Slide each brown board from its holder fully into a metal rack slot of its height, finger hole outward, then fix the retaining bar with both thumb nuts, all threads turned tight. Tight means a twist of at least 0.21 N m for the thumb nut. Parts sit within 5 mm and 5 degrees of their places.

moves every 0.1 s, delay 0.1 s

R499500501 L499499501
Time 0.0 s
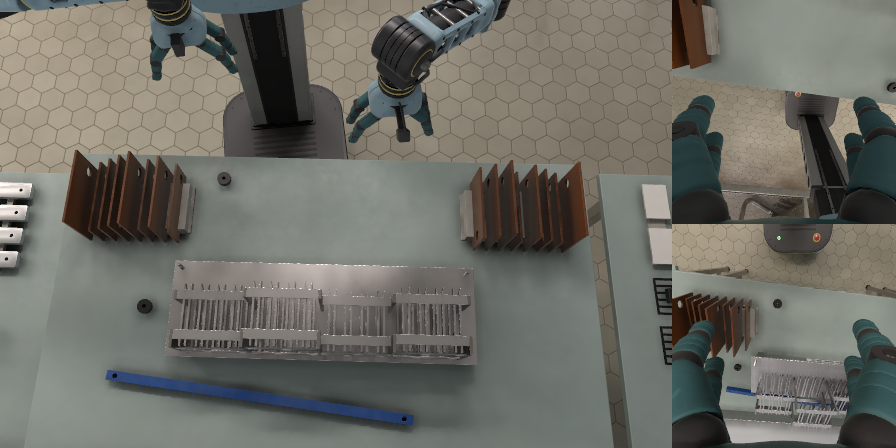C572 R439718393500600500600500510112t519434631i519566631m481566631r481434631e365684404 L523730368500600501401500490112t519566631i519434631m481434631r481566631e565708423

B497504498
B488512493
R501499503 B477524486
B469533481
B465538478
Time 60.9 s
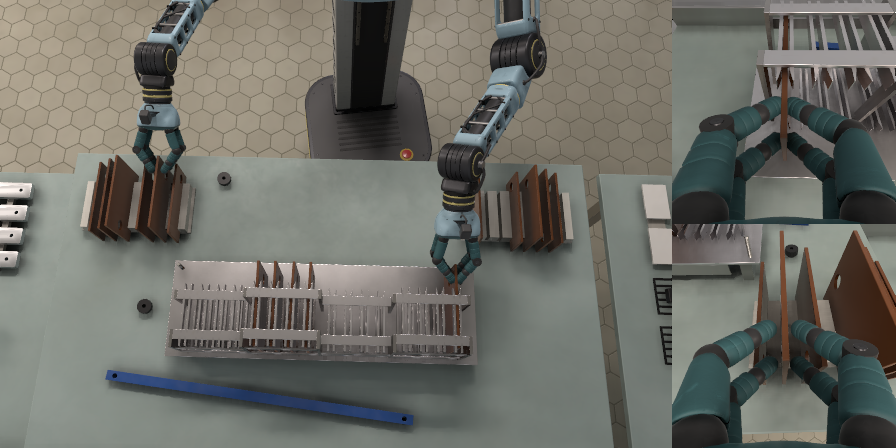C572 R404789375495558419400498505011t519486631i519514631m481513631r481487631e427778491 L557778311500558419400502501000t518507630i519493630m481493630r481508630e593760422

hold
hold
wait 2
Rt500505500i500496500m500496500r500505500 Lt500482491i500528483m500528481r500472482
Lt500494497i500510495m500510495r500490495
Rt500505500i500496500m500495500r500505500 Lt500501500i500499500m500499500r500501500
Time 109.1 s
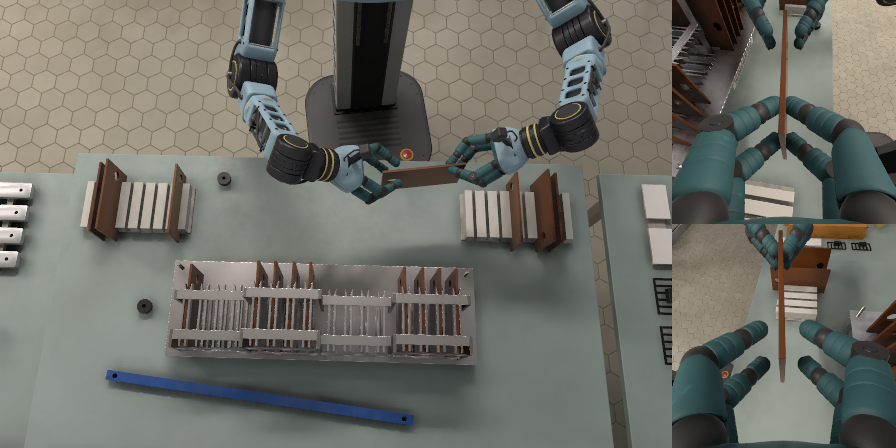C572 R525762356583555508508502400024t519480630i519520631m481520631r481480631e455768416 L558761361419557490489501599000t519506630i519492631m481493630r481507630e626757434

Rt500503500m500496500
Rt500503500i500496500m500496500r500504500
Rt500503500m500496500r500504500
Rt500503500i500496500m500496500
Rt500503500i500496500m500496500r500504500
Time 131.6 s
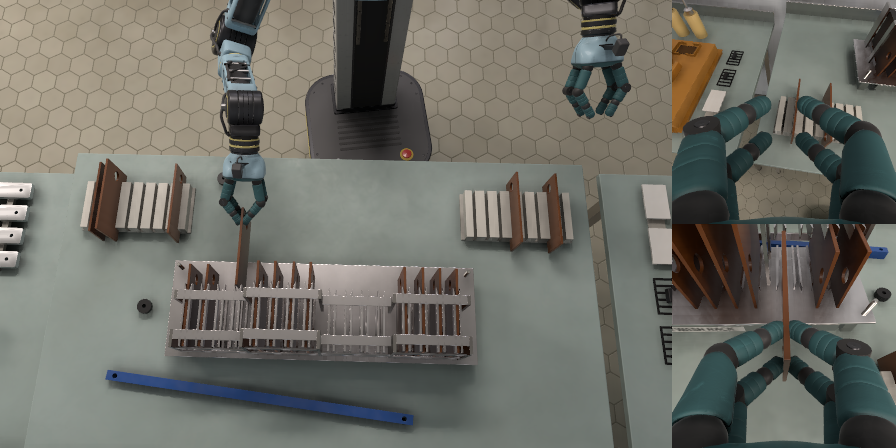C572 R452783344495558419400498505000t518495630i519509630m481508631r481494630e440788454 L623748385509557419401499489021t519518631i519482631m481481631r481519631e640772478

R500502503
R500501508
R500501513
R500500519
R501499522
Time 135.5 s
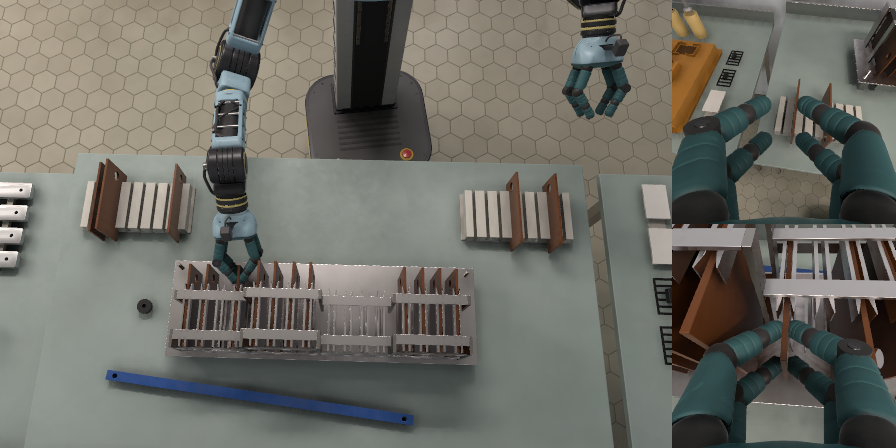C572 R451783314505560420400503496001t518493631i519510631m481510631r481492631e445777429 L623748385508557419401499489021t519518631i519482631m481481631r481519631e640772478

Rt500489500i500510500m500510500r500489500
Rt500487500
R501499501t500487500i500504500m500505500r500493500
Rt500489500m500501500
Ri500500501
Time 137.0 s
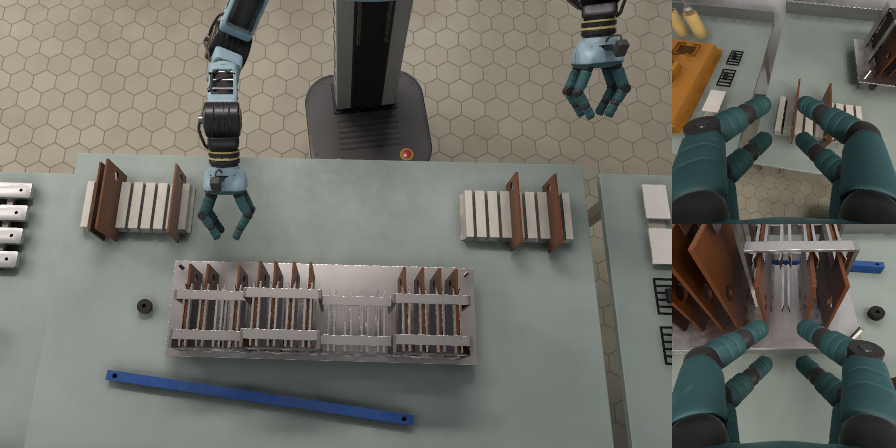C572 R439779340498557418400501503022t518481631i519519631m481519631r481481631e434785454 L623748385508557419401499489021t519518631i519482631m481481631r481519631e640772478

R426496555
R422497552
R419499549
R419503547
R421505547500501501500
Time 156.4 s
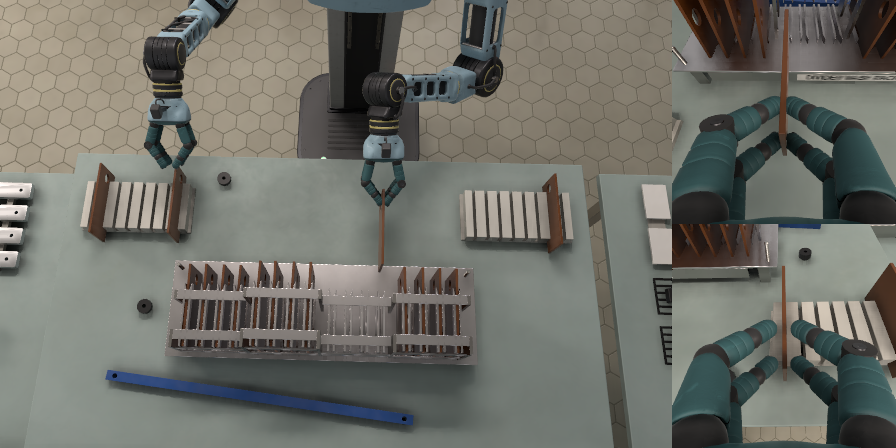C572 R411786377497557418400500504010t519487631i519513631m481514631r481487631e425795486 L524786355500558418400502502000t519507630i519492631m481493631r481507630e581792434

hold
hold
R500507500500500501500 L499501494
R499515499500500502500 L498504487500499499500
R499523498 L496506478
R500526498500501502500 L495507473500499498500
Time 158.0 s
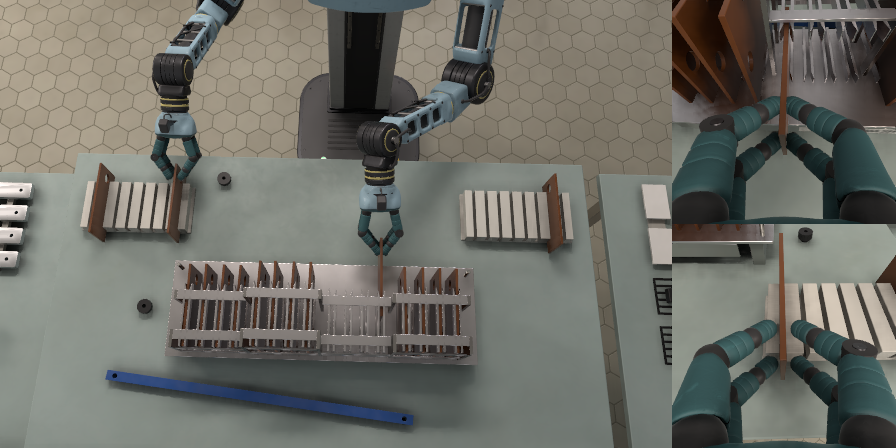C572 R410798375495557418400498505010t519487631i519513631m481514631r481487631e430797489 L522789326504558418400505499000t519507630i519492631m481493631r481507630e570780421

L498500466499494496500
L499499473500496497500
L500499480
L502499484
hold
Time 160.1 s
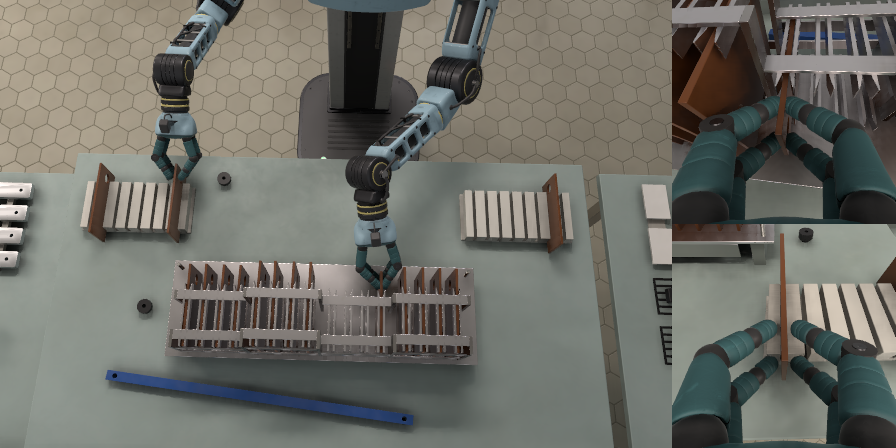C572 R411798375495557418400498505006t519489631i519512631m481512631r481489631e430797488 L521788311512557419401510492000t519507630i519492631m481492631r481507630e562770415

Rt500505500i500495500m500495500r500506500 Lt500504500i500496500m500497500r500504500
Rt500501499i500498499m500498499r500502499 Lt500509500i500491499m500491499r500510500
Rt500510495i500483492m500483492r500516492 Lt500511500i500491499m500490499r500511500
Rt500519489i500470481m500470481r500529481 Lt500507501i500493500m500493500r500507501
Rt500525484i500463473m500463472r500536472
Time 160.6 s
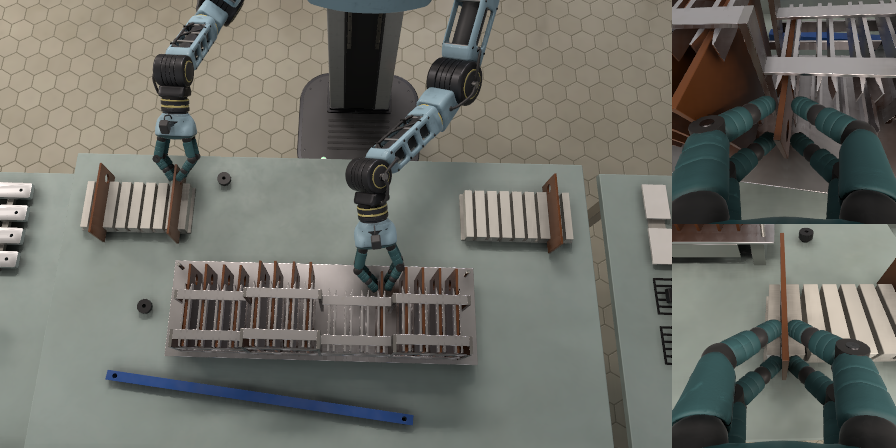C572 R411798375495557418400498505000t519492631i519508631m481508631r481492631e430797489 L521789310512557419401510492018t519517630i519483631m481483631r481517630e562770415

R501495501i500465473 L501498506499500501500i500497500
R501487500m500465473 L502497514500502502500i500498500
R501474497 L504494528500505505500i500499500
R502460491e480493476 L507492545500508507500i500501500e534535519
R502450480 L519490553500508508500e544538524
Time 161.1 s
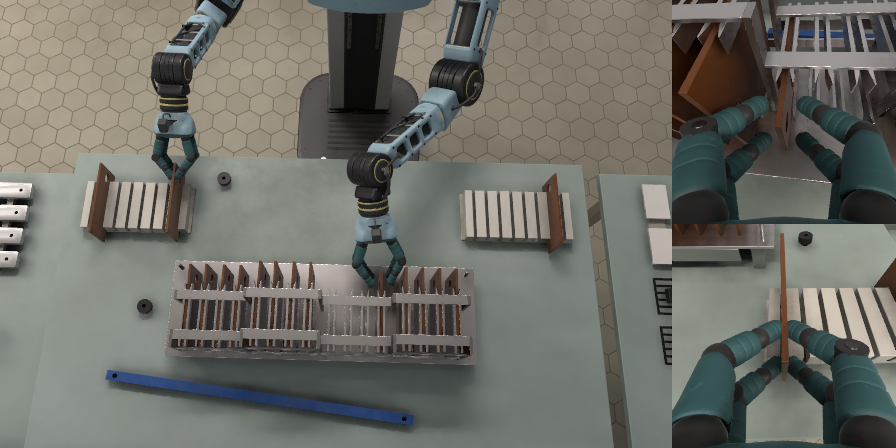C572 R411794374495557418400498505000t519493630i519508630m481507631r481493631e427796485 L521788316508557418400507495022t519518631i519480631m481481631r481519631e568777418

R502445468 L536491553500507506500
R507450464 L555492547501504504500i500501500
R516461467 L570493543e561522532
R533477476 L580494541e565516536
R552493485 L585496540e568510542
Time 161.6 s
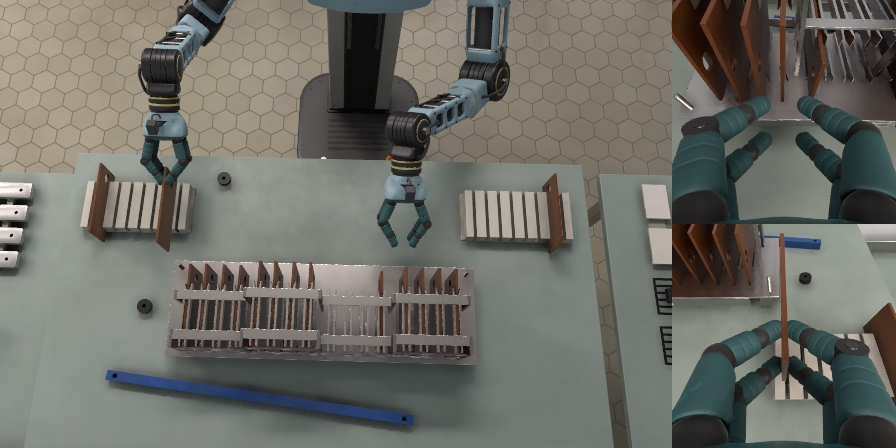C572 R414776361495558419400498505000t519493630i519508630m481507631r481493631e418790466 L539784335497558418400499503021t519518631i519481631m481481631r481519631e591789431

R567505491 L586497539e567504547
R575514495 L583498538e565497550
R579518497 L583499538
R582519499 L583501539
R583516499 L585502539
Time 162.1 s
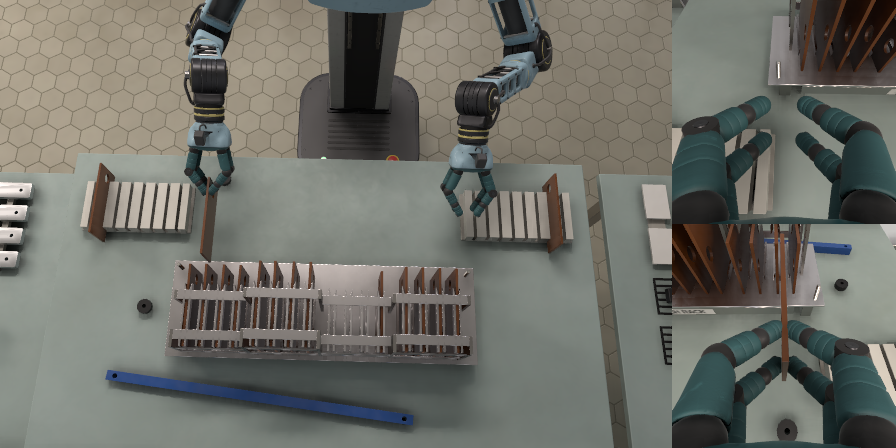C572 R441779358494558418400498505000t519493630i519508630m481507631r481493630e428795460 L573784351497558418400499503021t519518631i519481631m481481631r481519631e618788453

R584511498e538510479 L586502538
R584507498e540507476 L584501535
R584507499e543505476 L581500532
R582506500t499523486i500465473e546503478 L569500528
R578503500e546501479 L553501522
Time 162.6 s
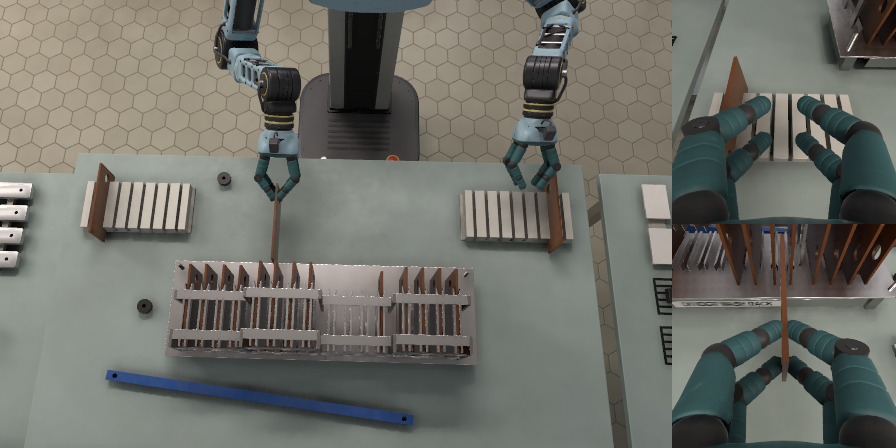C572 R475784357494558418400498505000t519494630i519508630m481507631r481493630e445798451 L607785365497558419400499503021t519518631i519481631m481481631r481519631e630780481

R566501500e540498482 L535501515
R549500501 L519501508
R531500501 L508500504
hold
hold
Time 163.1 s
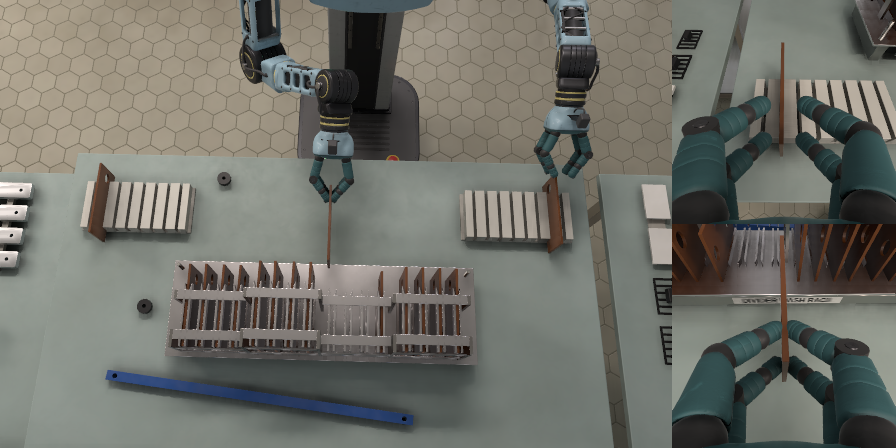C572 R498785357494557418400497505000t518493630i519508630m481507631r481493630e457797446 L618786370497558418400499503021t519518631i519481631m481481631r481519631e629779487

R501499502
R500499502499499500500
hold
hold
hold
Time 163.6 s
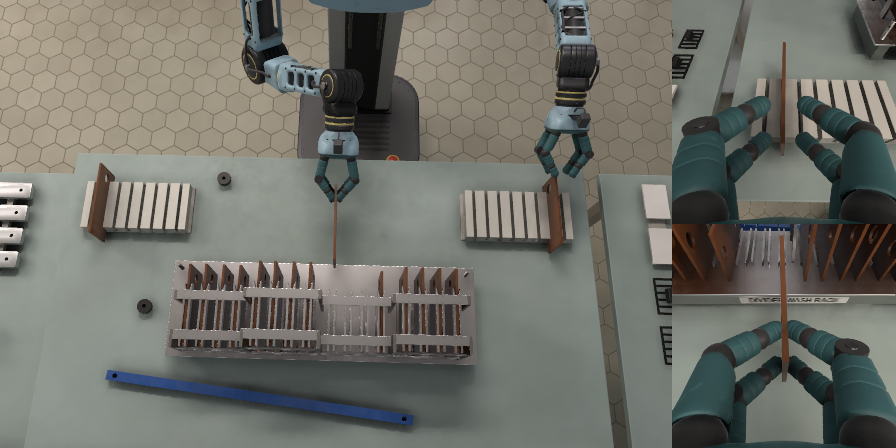C572 R499785357495557418400498504000t518493630i519508630m481507631r481493630e457798446 L618786370498558419400500502021t519518631i519481631m481481631r481519631e629779487

hold
L498499501
R497500502 L497498501
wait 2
L498499501
R499499501
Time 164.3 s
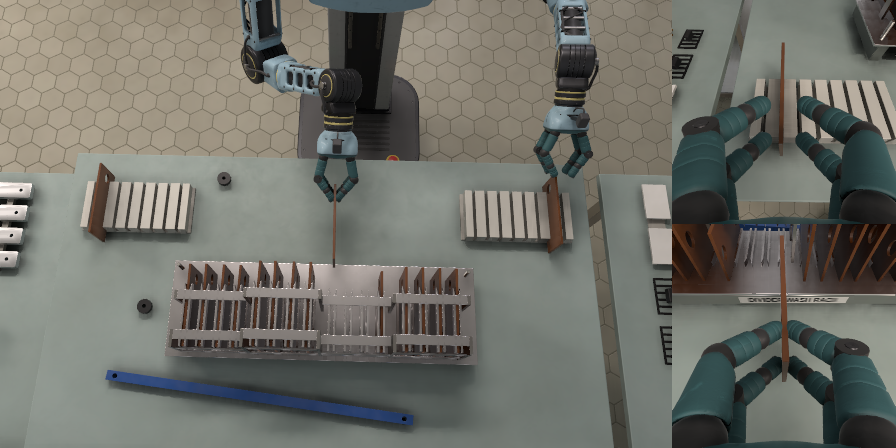C572 R498785357495557418400498504000t518493630i519508630m481507631r481493630e457798447 L618786370498558419400500502021t519518631i519481631m481481631r481519631e629779487

hold
Rt501522487r500535474 Lt500499500m500501500r500498500
R499501496 L499504501499500499500t500495500i500504500m500505500r500495500
R499504489500501500500 L500512499
R499507480501501500500 L501521498499500498500t500497500i500504500
R499508473 L502528497t500495498i500508498m500508497r500491497
R499507469 L502529498t499500500i500501500m500501500r500499500
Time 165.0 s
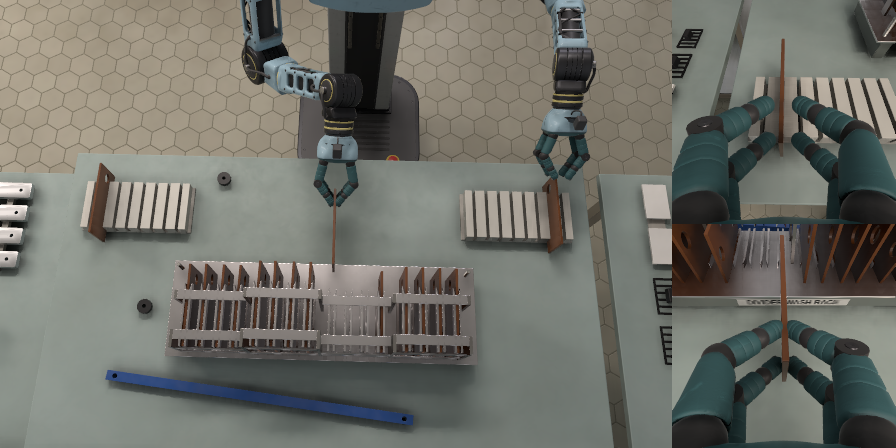C572 R498787353494558418400497505000t519493630i519508630m481507631r481493630e458796444 L618790369499557418400501502012t519514631i519485631m481486631r481514631e627780488

R499504470 L501527498500499499500t500501500
R498503471500500499500e503490482 L500519499t500502501i500498501
R498502472
R497502471m500464472
R497501468 L499501500r500501500
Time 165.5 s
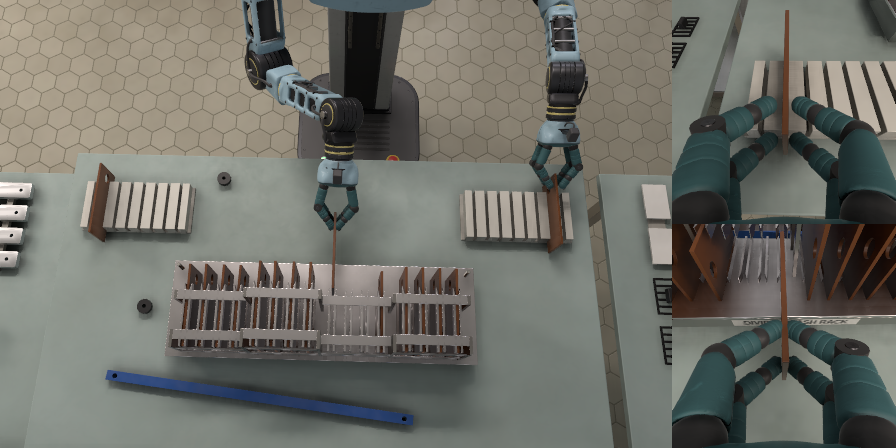C572 R498788340494557418400498506000t519493630i519508630m481507631r481493631e460793437 L619799369500557418400502501011t518514631i519486631m481487631r481513631e625783489

R498501464501500500500
R497501460501501501500
R498502457501504503500
R500502455500507505500
R500503459500507505500
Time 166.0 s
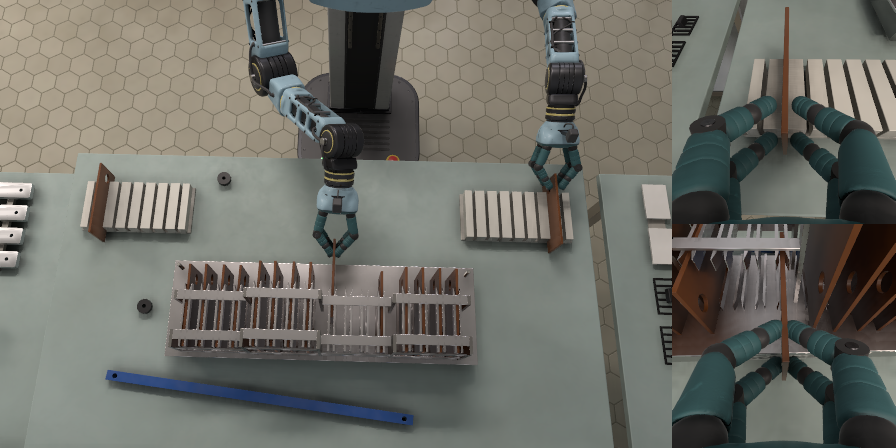C572 R498788325491558419400496508000t519493630i519508630m481507631r481493631e466784428 L619799369500557418400502501012t518514631i519486631m481487631r481514631e625783489

R499503466500505504500
R498503475
R498503481
R498502487501501500500
hold
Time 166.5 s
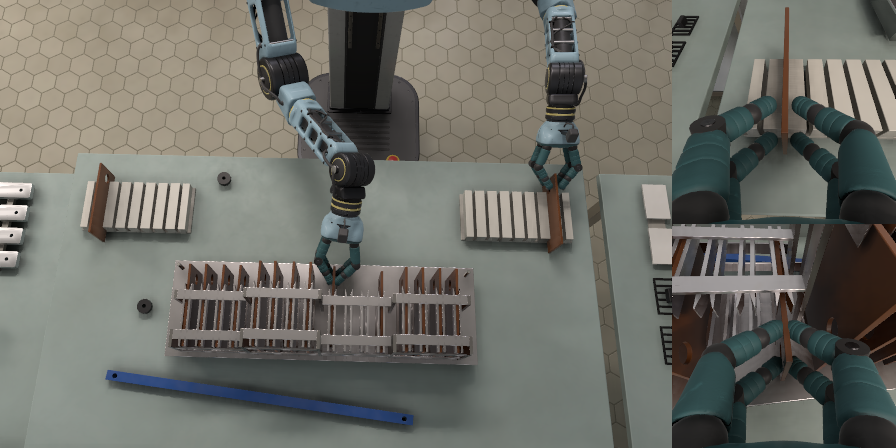C572 R498788313484557419401492514000t519494630i519508631m481507631r481493630e471775421 L619799369500557418400502501012t518514631i519486631m481487631r481514631e625783489

hold
R499503498500500500500
hold
Rt499521488i500464472
hold
hold
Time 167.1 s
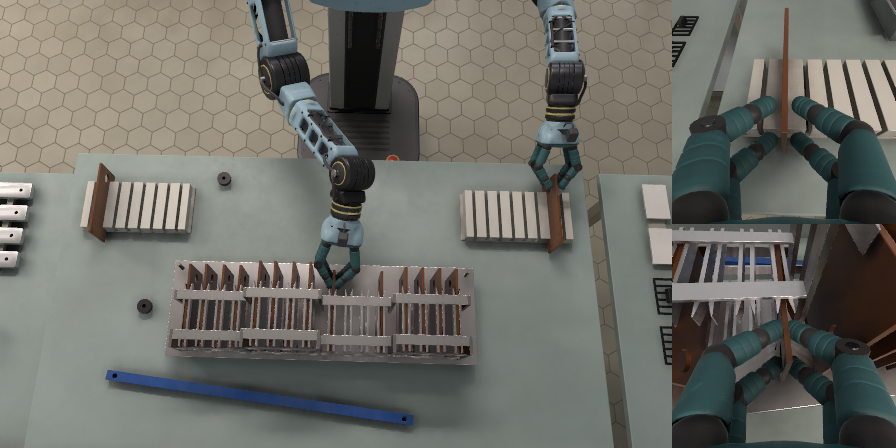C572 R498788312484557419401492514000t519494630i519508630m481508631r481493630e471775421 L619799369500557418400502501012t518514631i519486631m481487631r481514631e625783489

hold
L500500499
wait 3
Rt500515492i500472482m500472482r500526483 Lt500495500i500505500m500504500r500495500
Rt500504498i500491496m500491496r500508496
Rt500499500i500501500m500501500r500499500 Lt500495500i500505500m500505500r500495500
Rt500496500i500503500m500503500r500496500 Lt500495500i500505500m500505500r500495500
Rt500494500i500504499m500505499r500494500 Lt500499500i500501500m500505500r500499500
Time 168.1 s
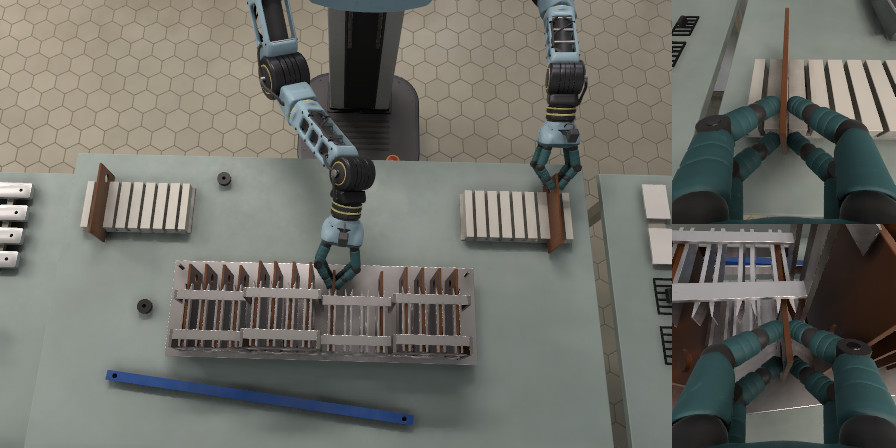C572 R498788312484557420401492514002t519493630i519511631m481510631r481492630e471775421 L619799369500557418400502501003t518509631i519490631m481490631r481510631e625783489

Rt500489501i500509500m500509500r500489501 L499500500t500494497i500509496m500508496r500491496
Ri500509500m500508500r500491500 Lt500485491i500524486m500522487r500476486
Rt500495501i500509500m500505500r500495500 Lt500476485i500535475m500533476r500465475
R499498503t500497501i500504500r500498500e496499499 L499498501t500476484i500536472m500535473r500464472
R499497509500499499500t500497501i500502500 L500490500t500477485i500536473r500465473
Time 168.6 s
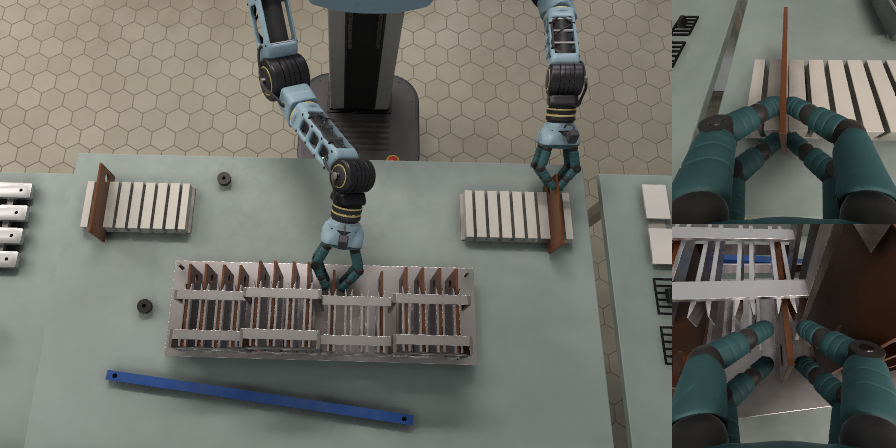C572 R498789311484558420401492514020t519484630i519520631m481519631r481482631e471775421 L619799368500557418400502501000t519507630i519492630m481493630r481508630e625783489

R499496519500497497500t500497501 L500478497r500465474
R498493536499494495500i500498500 L500461489t500477486e515488477
R493492549499492494500t499500500 L498448479m500534474e523481463
R481492552499493494500t500501500 L494444470
R465494546500494495500 L487447466
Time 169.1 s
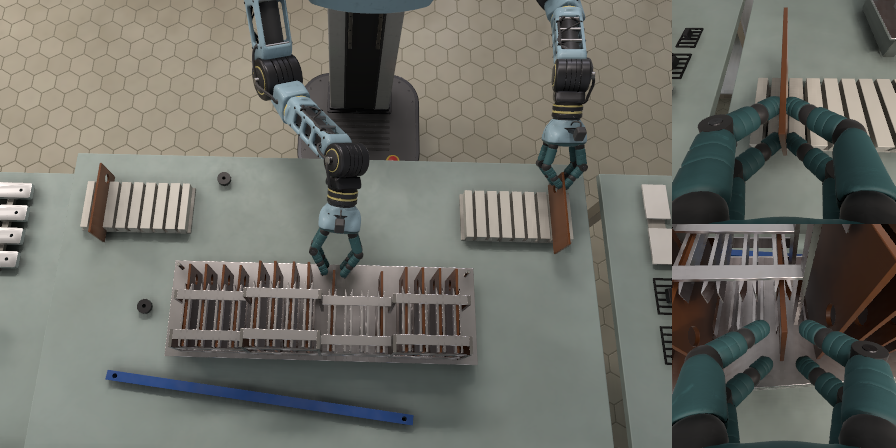C572 R497787323492557418400497507022t518481631i519519631m481519631r481482631e463786429 L619787363500558418400502502000t519506630i519492630m481493630r481507630e632778479

R446495537e458522529 L472460472500500499500
R431495529e453515528 L455474481
R422496527e450511529 L434487491
R418497526e451508531 L418495498
R416497526e451504532 L409498501
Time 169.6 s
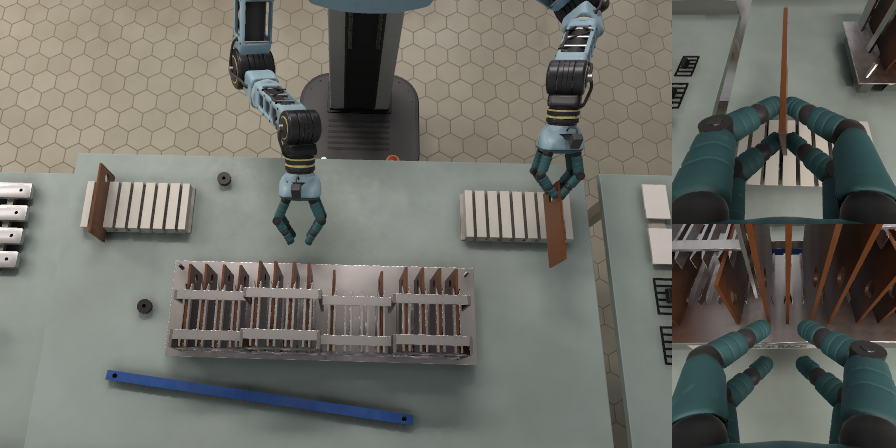C572 R474785336498557418400501503021t519482631i519519631m481519631r481482631e444793442 L603775354501558419400503501000t519506630i519492630m481493630r481507630e634772460

R416497525e453501534 L405499503
R414496526e454497535 L405499504
R413496526e456494537 L405502506
R413496528 L408508506
R415496529 L410514507
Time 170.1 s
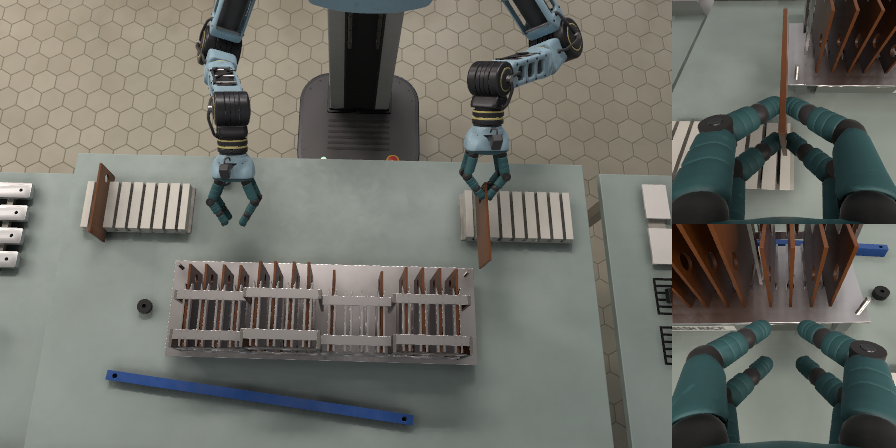C572 R440784346498558418400501503021t519482631i519519631m481519631r481482631e425792456 L566776354501558419400503501000t519506630i519492630m481493630r481507630e615783439

R418499532 L412518507
R421501535 L414518506e436512477
R422502538 L416515505e436506479
R423502540 L422511503e440500481
R423503540 L438508502
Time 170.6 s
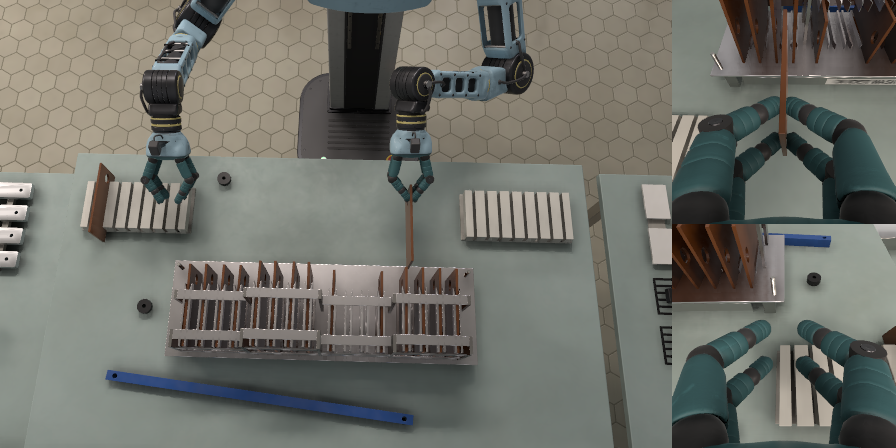C572 R406784359498558418400501503021t519482631i519519631m481519631r481482631e416789473 L530783355501558418400503501000t519506630i519492630m481493630r481507630e588787429

R423504540 L457505501
R426505538 L477503501500501501500
R432504534
R446503527
R462502520
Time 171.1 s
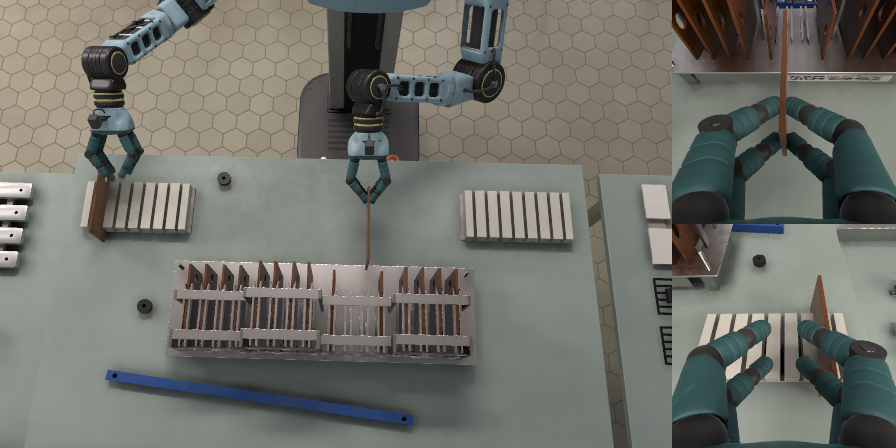C572 R376786374498557418400501503021t519482631i519519631m481519631r481482631e412785480 L516785355500558418400503502000t519506630i519492630m481493630r481507630e579787427

R479501512
hold
Lt500478487i500536472m500535473
hold
hold
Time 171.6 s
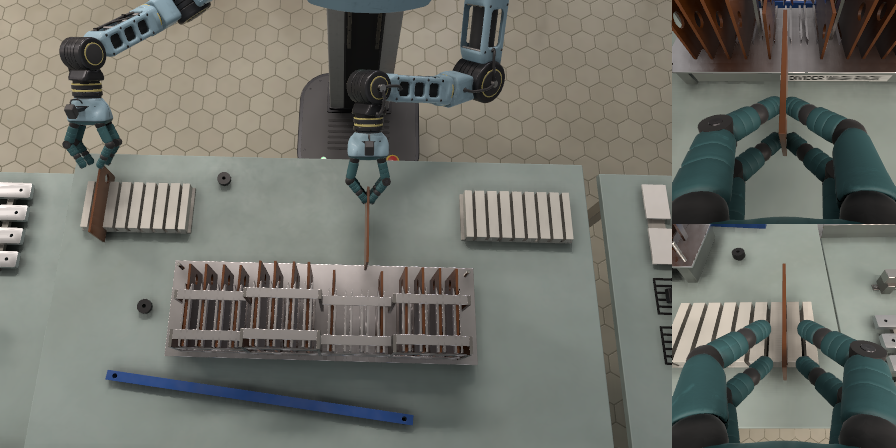C572 R369787377498558418400501503021t519482631i519519631m481519631r481482631e411785480 L516785355500558418400502502000t519506630i519492630m481493630r481507630e579787427

hold
hold
R502499501
R503499501 L502499502
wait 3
R501504501500501501500t500504500i500496500m500496500r500504500 L499503495
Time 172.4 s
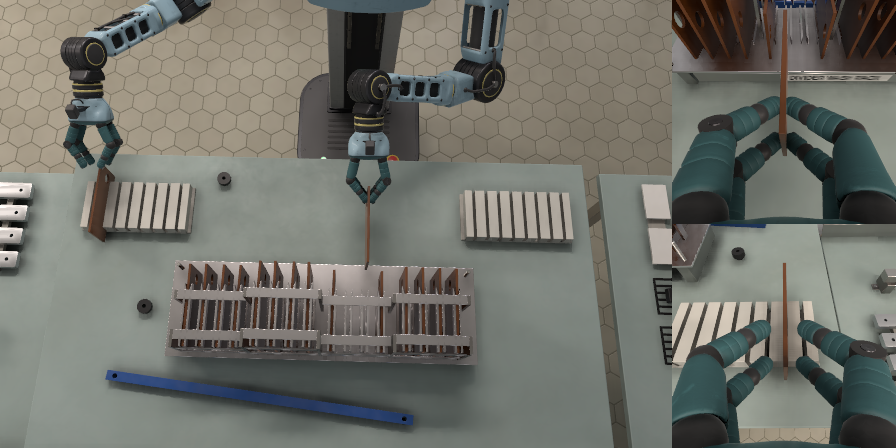C572 R369787377498558418400501503021t519482631i519519631m481519631r481482631e411785481 L516785356500558418400502502000t519506630i519492630m481493630r481507630e580787427

R501511500500501502500 L497507488
R500519499m500496500r500504500 L496511480499500499500
R499524499499501502500t500503499i500497499m500497499r500503499 L496513475
R499523499t500507497i500490496m500490496r500510496 L496510472499500499500e493492491
R500519500t500502499i500498499m500498499r500503499 L498506472
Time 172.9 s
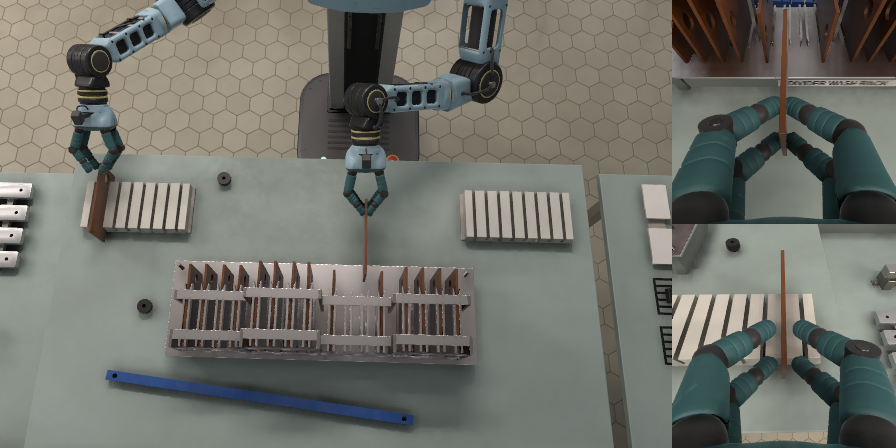C572 R369794377495557418400498505009t519488630i519513630m481513630r481488630e414787481 L514789347501557418400504501000t519506630i519492630m481493630r481507630e577786425

R501512500t500504499i500494498m500494498r500507498 L499503472500500500500
Rt500496502i500504503m500504503r500495503 L500501472
Rm500504502 L499501471
Rm500504502r500494502 L499502469
Rr500498501 L499502461
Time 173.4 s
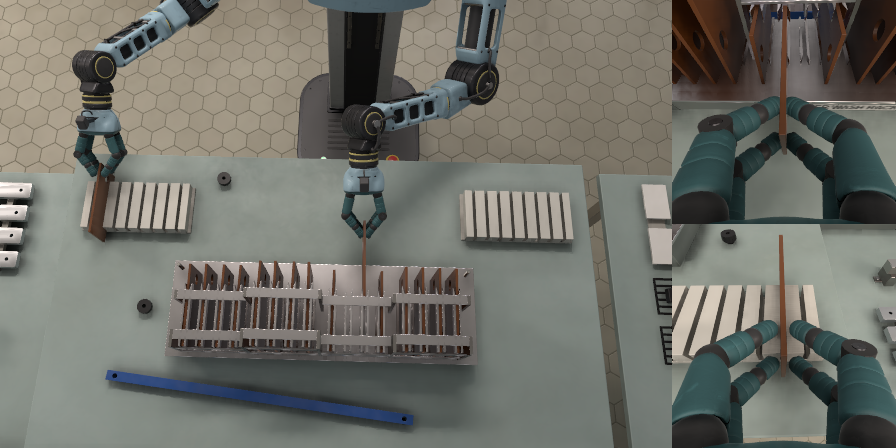C572 R369797377495557418400498505011t519486631i519513631m481513631r481486631e415788481 L513789336501557418400504501000t519506630i519492630m481493630r481507630e574781421

L499503454e483477484
Rr500501500 L500503451e482473483
R501500500 L501504454
L501504463
L501504472
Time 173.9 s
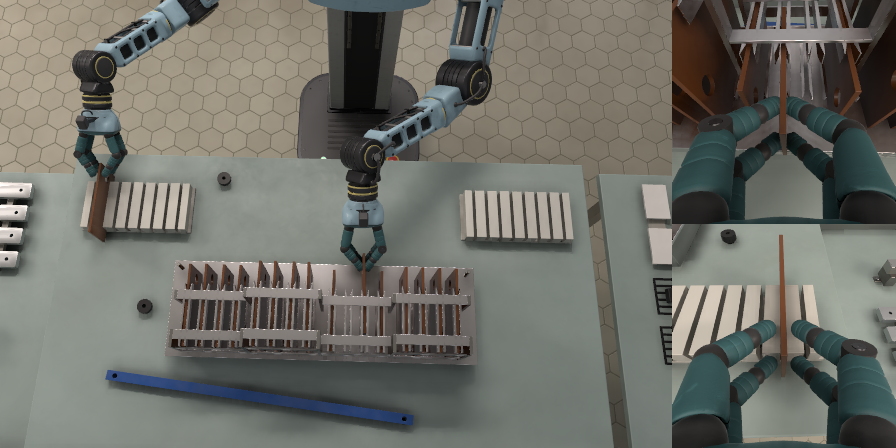C572 R369797377495557418400498505012t519486631i519514631m481514631r481486632e415788481 L513789318502557418400504501000t519506630i519492630m481493630r481507630e567772415

L501504479
L500504484t500479488m500535472
L500505489
hold
hold
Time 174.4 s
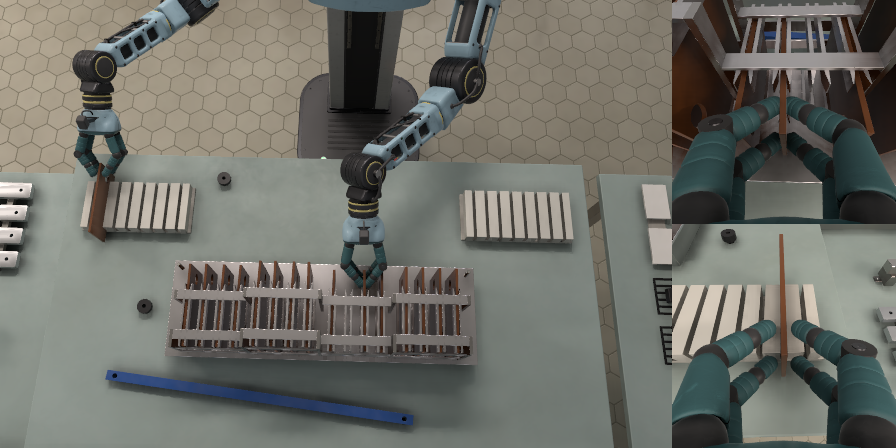C572 R369797377495557418400498505012t519486631i519514631m481514631r481486632e415788481 L513789312501557418400504501000t519506630i519492630m481493630r481507630e563768414

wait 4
R500500499
R500500498
hold
R500500499
hold
hold
Rt500505500i500494500m500495500r500507499 Lt500489495i500521489m500520488r500480489
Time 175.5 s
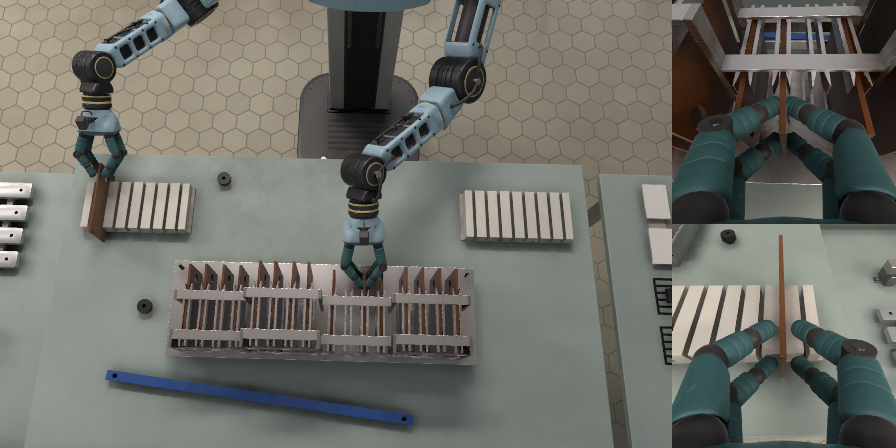C572 R368797377495557418400498505012t519486631i519514631m481514631r481486632e415788481 L513789312501557418400504501000t519506630i519492630m481493630r481507630e563768414

Lt500501500i500501500m500499500r500499500
Rt500506500i500494500m500495500 Lt500502500i500498500m500498500r500502500
Rt500506500i500494500m500495500r500501500 Lt500504500i500497500m500497500r500504500
Rt500501500i500499500m500497500 Lt500509501i500492500m500492500r500509500
Rt500510495i500484492m500485493r500516493 Lt500509501i500491500m500491500r500509500
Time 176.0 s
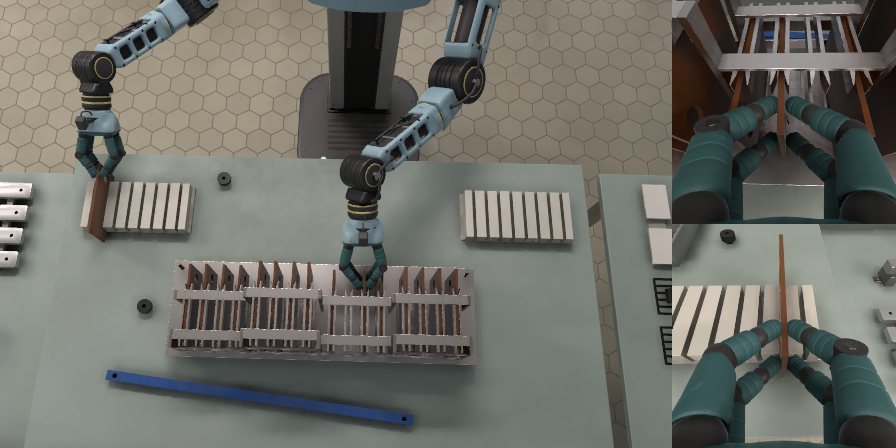C572 R368798376495557418400498505002t519491632i519510633m481509632r481490632e415788481 L512789311501557418400504501007t519511630i519488631m481488631r481512631e563767413

Rt500519488i500470480m500472482r500530481 Li500490500m500492500
Rt500526483i500462470m500465472r500538471 Lt500503500i500491500m500497500
Rt500524484i500463471m500466474 Li500491501
Rr500537472 Li500490501
R501495500 L505501505i500490502
R501487498 L505499513i500490502
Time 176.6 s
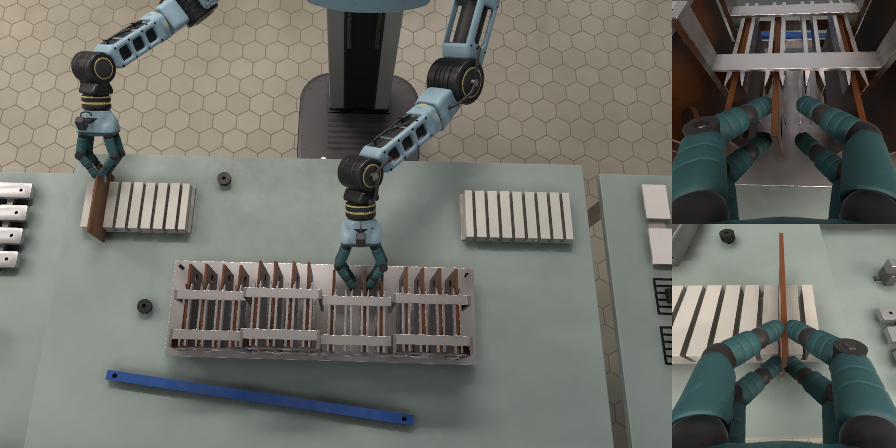C572 R368798376495557418400498505000t519493630i519507631m481507630r481492631e415788481 L512789311501557418400505501018t519518631i519483629m481481631r481518631e563767413

R501473493501500501500 L506496527500500503500i500490502
R501458486 L506492544500501504500i500490502e526527511
R501448478 L512481553500501504500i500491502e532527513
R503444469 L519467552500501503500i500500501e533519510
R511451468 L530456546i500506500e532511506
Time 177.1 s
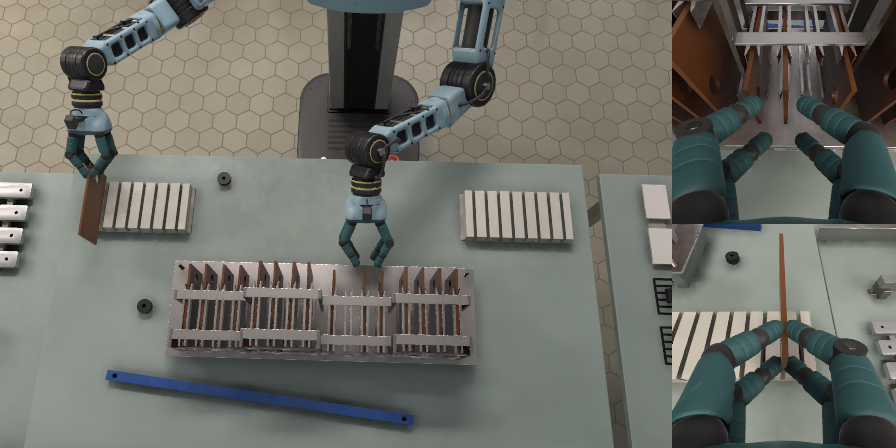C572 R369782369495558419400498505000t519493630i519507631m481507630r481492631e408781474 L515784327498557418400501503028t519518631i519474632m481481631r481518631e574777418

R525463474 L539450540501500501500i500507499e533504503
R545477483e497496493 L552455538e538504505
R565488489 L565465538e547506512
R579496493 L574482539e556511522
R586499494 L579498538i500501500e563514534
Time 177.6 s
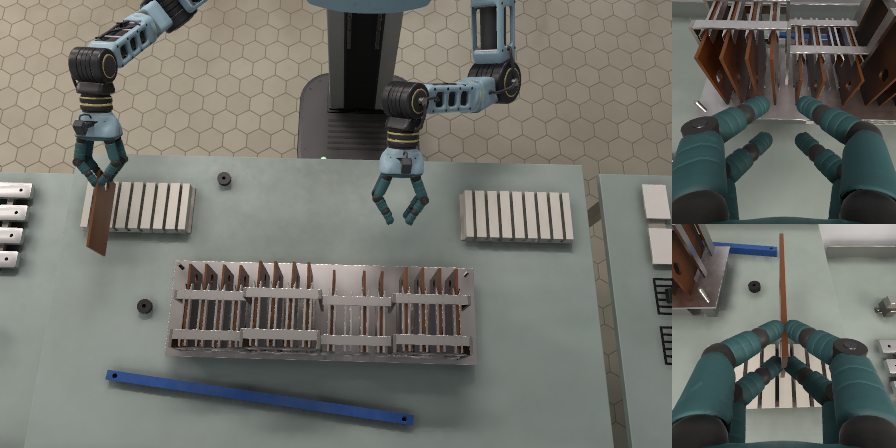C572 R386773361494558419400497505000t519493630i519507631m481507630r481492631e406779470 L536768342497557418400499503021t519518631i519481631m481481631r481518631e591780422

R587500494 L578508537e565513543
R588502494 L574511537e563508549
R587505495 L563510533e554503547
R586511497 L547507526e541499538
R585516499 L530505517
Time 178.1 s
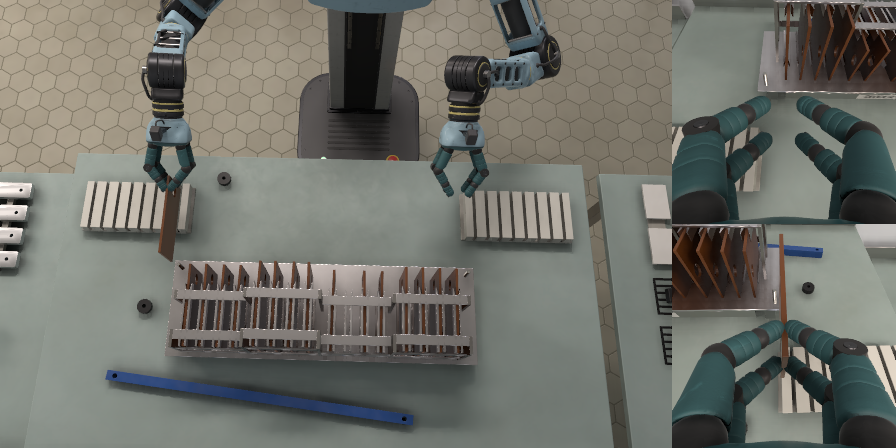C572 R422775359494558419400497506000t519493630i519507631m481507630r481492631e412784466 L563772356497557418400499503020t519518631i519481631m481481631r481518631e615783440

R584518500t500523486m500466474
R585517499 L506501505
R587515498
R588511497e543517468
R589507498e547513466
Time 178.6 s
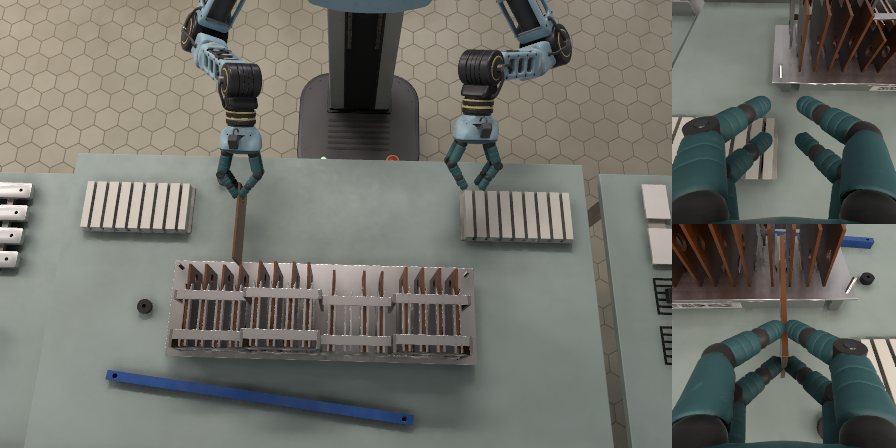C572 R456782358494558419400497506000t519493630i519508631m481507630r481492631e426792456 L567772358498558418400500503020t519518631i519481631m481481631r481518631e618783444

R588504499e550510466
R588503500e554506468
R586502499e556502469
R583501496e556498471
R571500494e549495476
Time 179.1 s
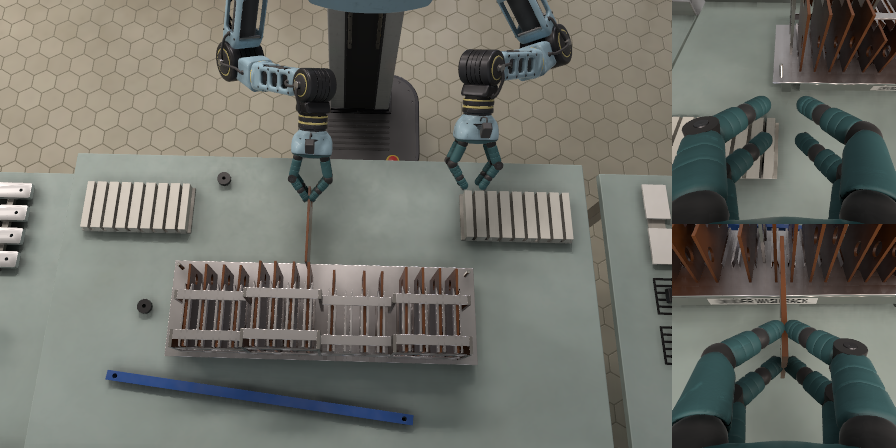C572 R492784356494558419400497506000t519493630i519508631m481507630r481492631e448795443 L567772358498558418400500502020t519518631i519481631m481481631r481518631e618783444

R552499495e537494483
R532499498e522496491
R515499500 L499499501
hold
hold
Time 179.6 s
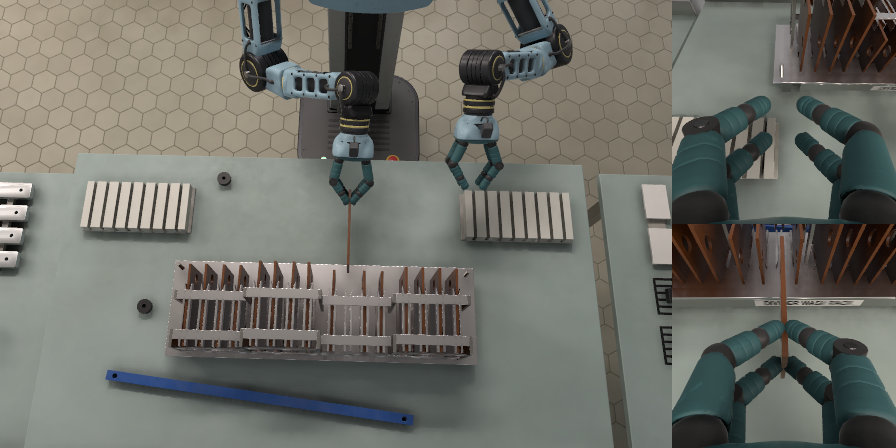C572 R506784355494558419400497505000t519493630i519508631m481507630r481492631e458793439 L567772358498558418400500503020t519518631i519481631m481481631r481518631e618783444

hold
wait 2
R498499502
L498499501
R498499502t499522487i500463471
hold
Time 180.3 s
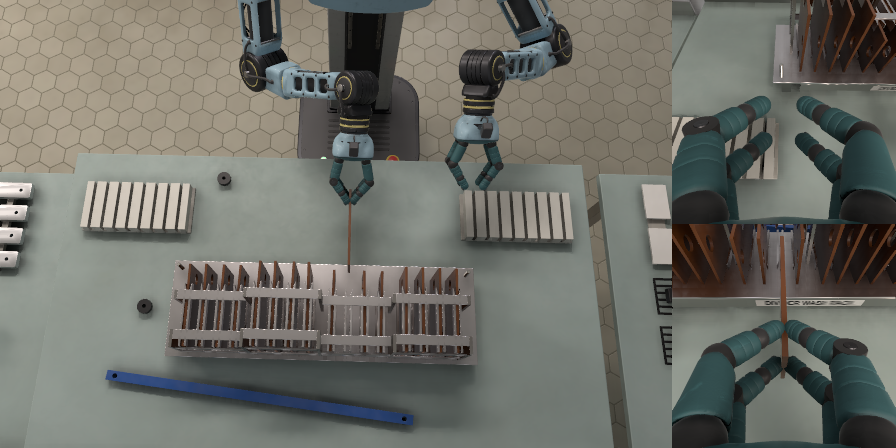C572 R506784355495558419400497505000t519493630i519507631m481507630r481492631e458793439 L567772358498558418400500503020t519518631i519481631m481481631r481518631e618783443

hold
hold
R499504494
R499509485
R499511476
R499510471500500501500 L499500501
